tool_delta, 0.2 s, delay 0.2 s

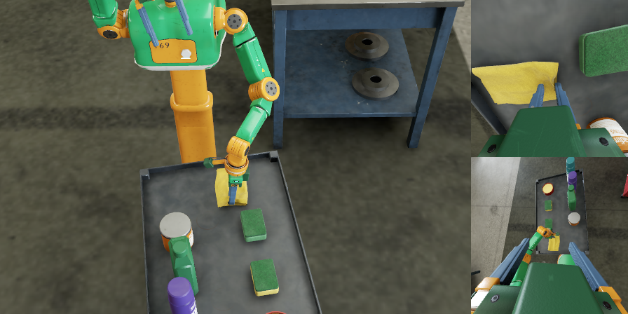R -190 858 1183, 30 87 -40, -95 31 -4, 80. L -66 1422 1113, -13 99 0, 5 1 -100, 22. Camera 2271, -3 74 67, 100 4 0

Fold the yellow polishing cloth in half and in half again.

R500500500 L498505475503499500506
